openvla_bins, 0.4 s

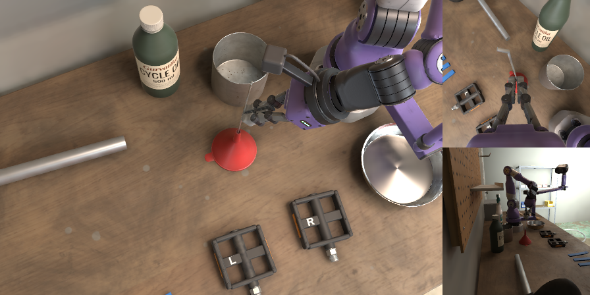R 45 -47 633, -68 12 73, 20 -92 34, 1. Camera 739, 5 -33 -94

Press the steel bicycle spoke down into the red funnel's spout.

126 139 153 126 143 169 1
